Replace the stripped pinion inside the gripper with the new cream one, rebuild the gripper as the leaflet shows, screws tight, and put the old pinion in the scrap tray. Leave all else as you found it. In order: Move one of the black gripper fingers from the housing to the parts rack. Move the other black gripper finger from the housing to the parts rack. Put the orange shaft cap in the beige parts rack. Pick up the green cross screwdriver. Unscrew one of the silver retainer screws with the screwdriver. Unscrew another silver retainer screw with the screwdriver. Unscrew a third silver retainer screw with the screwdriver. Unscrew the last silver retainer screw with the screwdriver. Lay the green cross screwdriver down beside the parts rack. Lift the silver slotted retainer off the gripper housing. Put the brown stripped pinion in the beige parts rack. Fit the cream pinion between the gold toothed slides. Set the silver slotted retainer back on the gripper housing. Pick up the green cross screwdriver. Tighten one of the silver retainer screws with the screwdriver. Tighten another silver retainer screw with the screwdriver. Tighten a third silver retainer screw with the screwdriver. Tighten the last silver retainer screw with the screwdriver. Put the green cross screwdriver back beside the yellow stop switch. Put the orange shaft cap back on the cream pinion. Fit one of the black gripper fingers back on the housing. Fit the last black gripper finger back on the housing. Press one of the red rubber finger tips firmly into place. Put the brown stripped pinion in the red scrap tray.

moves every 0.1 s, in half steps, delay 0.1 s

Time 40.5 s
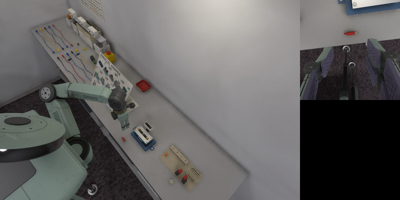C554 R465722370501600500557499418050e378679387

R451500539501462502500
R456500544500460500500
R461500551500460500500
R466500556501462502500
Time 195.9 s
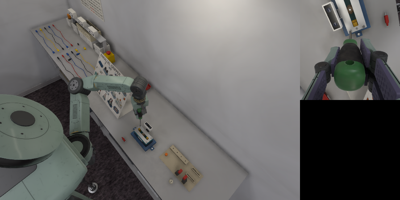C554 R492716383500600500403500476030e409685404

R500500500500608500500e498492496
R500500500500600500500e502504501
R498506499500566500500
R500512500
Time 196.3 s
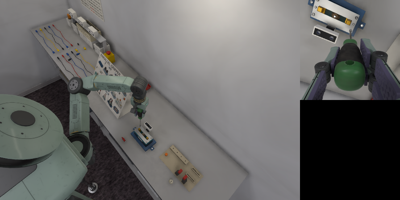C554 R492716383500600500414500551030e409685404

R500510500
R501506498500500500500
hold
hold
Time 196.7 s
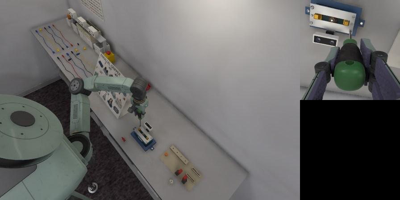C554 R491717383500600500420500560030e409687405

R499506502499484502500
R499506502500464500500
R499506502500434500500
R499506502499406502500e477454477
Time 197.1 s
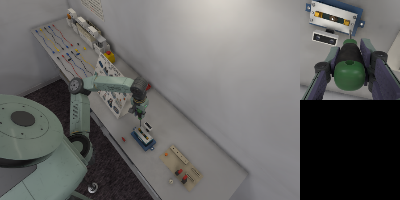C554 R491717383500600500414500552030e409685404

R499506502499392502500
R500506500499392502500e487470484
R500506500499390502500e494484491
R500506500499390502500e498496499
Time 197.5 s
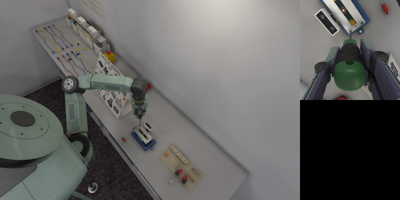C554 R491717383501600500401501485030e405677400

R500506500500392500500e499508504
R498506499500392500500e499504502
R500506500498392499500e497502500
R500506500498390499500e499508504
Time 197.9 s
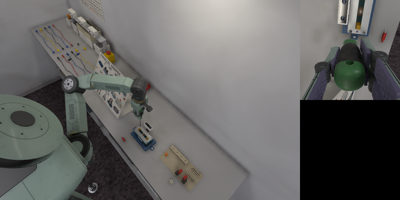C554 R491717383500600501440501420030e405676400

R500506500497390500500e499504502
R500506500498392499500e497502500
R500506500498392499500e501510506
R500506500498390499500e499504502
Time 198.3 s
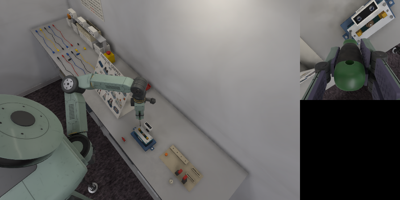C554 R491717383500600501512501401030e405676400

R502506501498388499500e497502500
R501506498498388499500e499508504
R503506500498390499500e499504502
R503506500498392499500e496500499
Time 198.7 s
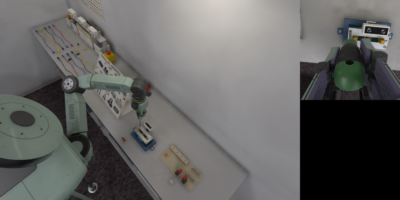C554 R491717383500600500578501438030e405676400

R500506500500392497500e496502499
R500506500501390498500e496504502
R502506501500388497500e498508503
R502506501500390500500e498506503
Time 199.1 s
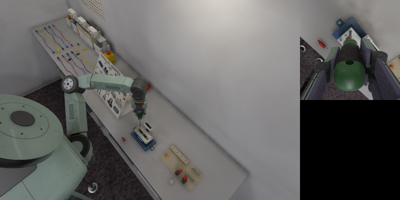C554 R491717383500600500600500509030e405676400

R502506501501392498500e495496497
R502506501501396498500
R502498501501432498500
R503492500500480500500
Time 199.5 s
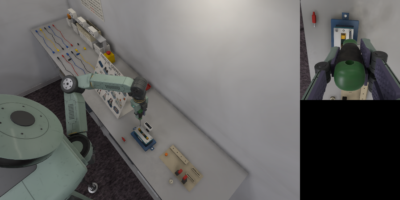C554 R491717383500600500566500575030e404674398

R503492500500538500500
R503494500501582498500
R500498500501606498500
R500500500500608500500
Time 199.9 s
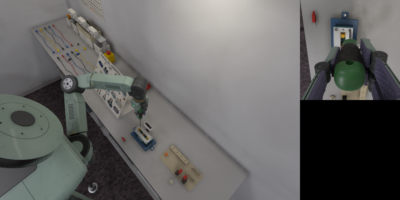C554 R492716383500600500579500562030e405676400

R500502500500610500500
R500500500500610500500e512522511
R500500500502612501500e505506503
R500498500502608501500e500498500
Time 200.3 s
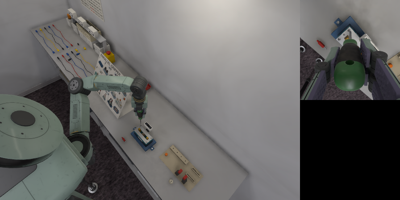C554 R492716383501600500599499487030e409685404

R500500500500610500500e497494498
R500500500500608500500e498498499
R500500500500610500500e500502500
R500500500500610500500e497496498
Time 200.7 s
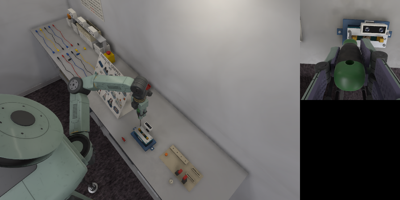C554 R492716383500600500561500421030e409684404

R500500500500610500500e500498500
R500500500500610500500e502502501
R500500500500612500500e502504501
R500500500500612500500e500500500
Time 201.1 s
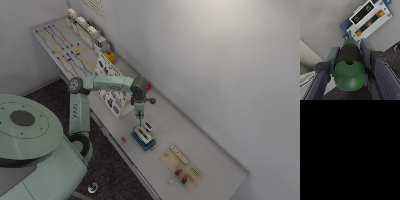C554 R492716383500600500487500401030e409684404

R500498500500610500500e498498499
R500500500500610500500e498498499
R500500500500608500500e503506502
R500500500500610500500e502502501
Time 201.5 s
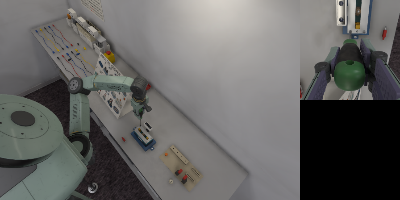C554 R492716383500600500420500441030e409684404

R500500500500610500500e500494497
R500498500500610500500e502500501
R500498500500610500500e500498500
R500502500500604500500e498498499
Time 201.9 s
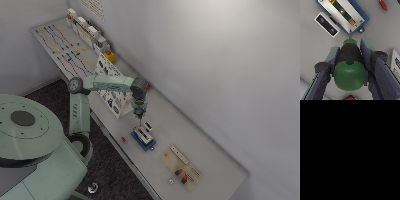C554 R492716383500600500401500515030e409685404

R500508500500568500500
R498512499500526500500e497504500
R500510500
R500506500500500500500
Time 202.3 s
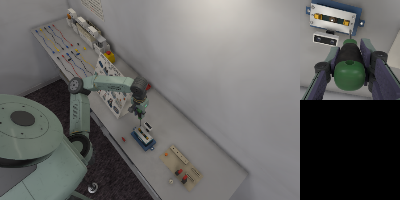C554 R492717383500600500420500560030e409685404

hold
hold
R499506502500484500500
R499506502500464500500
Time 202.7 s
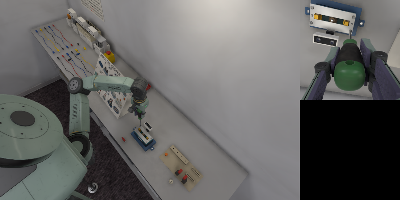C554 R492717383500600500420500560030e409685404

R499506502500434500500
R499506502500408500500
R500506500500394500500e485464480
R500506500499392502500e490474486
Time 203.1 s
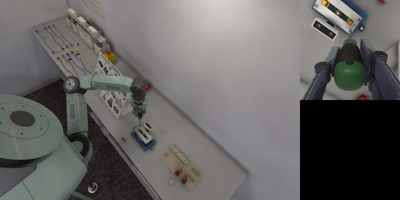C554 R491717383501600500401501512030e406679401

R500506500499392502500e498494496
R500506500499392502500e499508504
R500506500500390500500e499502502
R500506500497392500500e499502502
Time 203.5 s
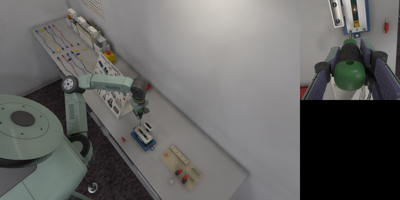C554 R491717383500600501420501440030e405676400

R500506500498390499500e499508504
R500506500498392499500e497502500
R500506500498392499500e499504502
R500506500498392499500e499510504
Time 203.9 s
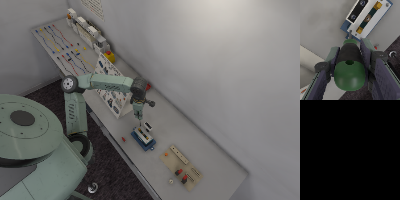C554 R491717383500600501485501401030e405676400

R501506498498394499500e500502500
R501506498498392499500e499504502
R501506498498392499500e499510504
R502506501498390499500e497504500
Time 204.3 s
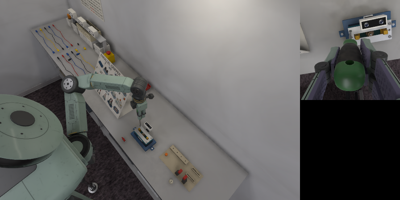C554 R491717383500600501557501418030e405676400

R502506501498390499500e499504502
R500506500498390499500e498510506
R500506500500392497500e497502500
R502506501501390498500e497504500
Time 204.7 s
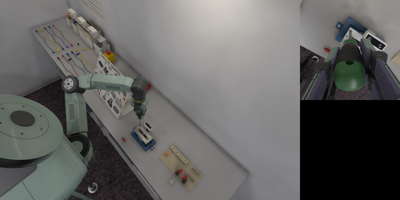C554 R491717383500600500598500480030e405676400

R503506500500388500500e499508504
R502506501500392500500e497500500
R502506501501390498500
R500506500501396498500e490486490
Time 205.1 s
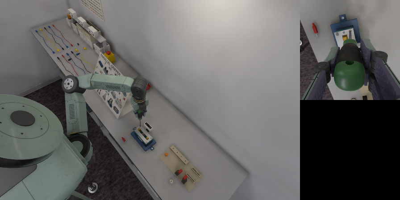C554 R491717383499600500584501554030e405676400

R502498501501432498500
R504492501500480500500e505510506
R503492500500538500500e513526516
R501494498500584500500e515538523
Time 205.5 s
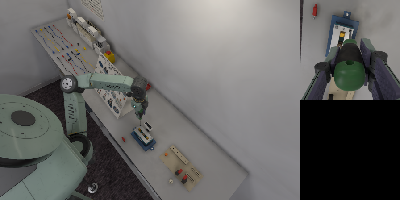C554 R492716383500600500561500579030e404674398

R500500500500604500500
R500500500500610500500
R500500500500608500500e514528515
R500500500500610500500e505506503
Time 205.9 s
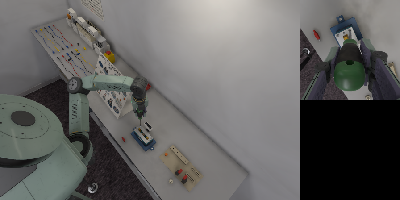C554 R492716383500600500598500518030e408683404

R500500500500612500500e498496499
R500500500501610498500e498498499
R500500500500610500500e502508504
R500500500500610500500e502504501
